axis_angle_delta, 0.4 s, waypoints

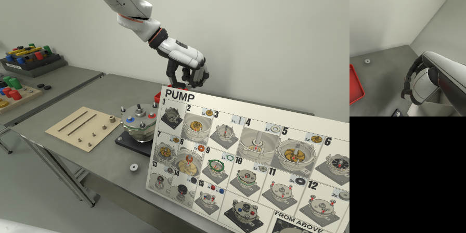R 661 -158 1021, 1 -7 -100, 14 -99 7, 9, tips 24 45 154, 25 86 156, 9 64 89, -14 60 79, -31 59 72. Camera 136 -216 1321, 76 17 -63, 18 -98 -5

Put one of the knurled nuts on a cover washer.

position: -3.8 7.2 0.0; rotation: 0.34 0.12 0.93 2.4; gripper: 0.0; thumb: 0.1 1.0 -0.4; index: 0.2 -1.0 -0.4; middle: 0.0 0.0 0.0; ring: 0.0 0.0 0.0; little: 0.1 0.0 0.0
